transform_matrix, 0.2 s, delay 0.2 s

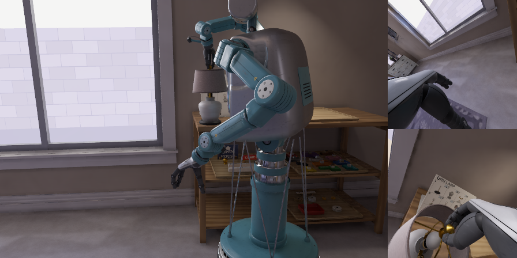R 455 -257 1066, 0 -1 -100, 9 -100 1, 17, tips 14 28 124, 24 60 125, 6 61 125. L 191 375 631, 0 0 -100, -100 0 0, 96, tips 15 12 123, 21 -106 124, 4 -106 125. Base. Camera -397 1263 1097, 52 -82 -22, -85 -53 -2
right matrix: 0.996 0.086 -0.002 0.455 0.086 -0.996 -0.006 -0.257 -0.002 0.005 -1.000 1.066; gripper: 0.017; thumb: 0.014 0.028 0.124; index: 0.024 0.060 0.125; middle: 0.006 0.061 0.125
left matrix: 0.005 -1.000 -0.004 0.191 -1.000 -0.005 -0.001 0.375 0.001 0.004 -1.000 0.631; gripper: 0.096; thumb: 0.015 0.012 0.123; index: 0.021 -0.106 0.124; middle: 0.004 -0.106 0.125
base: 0.000 0.000 0.000

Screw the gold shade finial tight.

right matrix: 0.991 -0.137 -0.002 0.455 -0.137 -0.991 -0.008 -0.256 0.000 0.008 -1.000 1.065; gripper: 0.023; thumb: 0.015 0.025 0.124; index: 0.024 0.063 0.125; middle: 0.006 0.065 0.124
left matrix: 0.004 -1.000 -0.004 0.191 -1.000 -0.004 -0.001 0.375 0.001 0.004 -1.000 0.631
